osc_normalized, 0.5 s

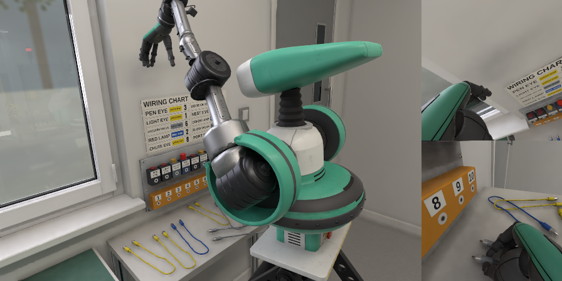R 483 -388 15, 55 -14 -82, -23 -97 0, 1, tips 15 36 124, 17 59 125, 6 44 70, -10 40 62, -21 40 56. L 515 -20 690, 3 0 -100, -100 0 -3, 96, tips 15 12 123, 21 -106 124, 4 -106 125, -13 -107 122, -28 -104 102. Base. Camera -227 649 666, 60 -75 -27, -79 -61 -5

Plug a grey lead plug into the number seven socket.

[0.001, 0.000, 0.027, 0.000, 0.000, 0.000, 1.00, 0.000, 0.000, 0.000, 0.000, 0.000, 0.000, 0.000, 0.001, -0.020, 0.001, 0.003, -0.024, -0.004, 0.000, -0.014, 0.000, 0.000, 0.000, 0.000, 0.000, 0.000, -1.00, 0.000, 0.000, 0.000, 0.000, 0.000, 0.000, 0.000, 0.000, 0.000, 0.000, 0.000, 0.000, 0.000, 0.000, 0.000, 0.000, 0.000, 0.000]
